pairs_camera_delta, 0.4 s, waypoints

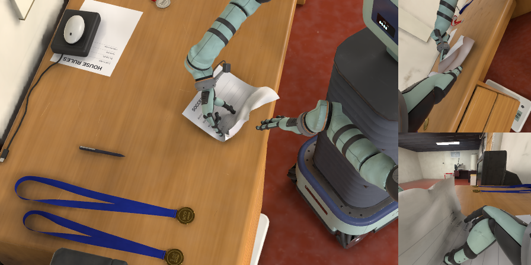R 79 -29 1726, 66 62 41, -47 78 -42, 50, tips 14 -5 104, 13 79 106, 5 36 62. L 248 23 1647, 0 63 78, 86 39 -32, 24, tips 47 -87 63, 23 -121 81, 4 -127 89. Camera 2253, -6 -49 -87

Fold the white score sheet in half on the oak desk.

R: position x=+0 y=+0 z=+1 rotation rx=-0.1 ry=-0.1 rz=+0.0 grip=-1 thumb thumb_x=-1 thumb_y=+1 thumb_z=+0 index index_x=+0 index_y=+0 index_z=+0 middle middle_x=+0 middle_y=+0 middle_z=+0 | L: position x=+0 y=+0 z=+0 grip=-1 thumb thumb_x=+0 thumb_y=+0 thumb_z=-1 index index_x=+0 index_y=+0 index_z=+0 middle middle_x=+0 middle_y=-2 middle_z=-3
